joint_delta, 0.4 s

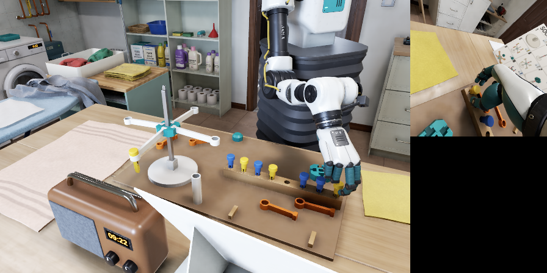R joints 17 8 94 3 -74 8, 533 -291 79, 0 0 -100, 99 -13 0, 38, tips 14 20 124, 23 73 125, 6 73 125, -10 41 66, -22 39 60. Torso joints 463. Base. Camera 996 -769 553, -83 26 -49, 32 95 -4

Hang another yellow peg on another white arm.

R500500500500500500490t501505500i500496500m500494500r500500499l500500500 B500500500
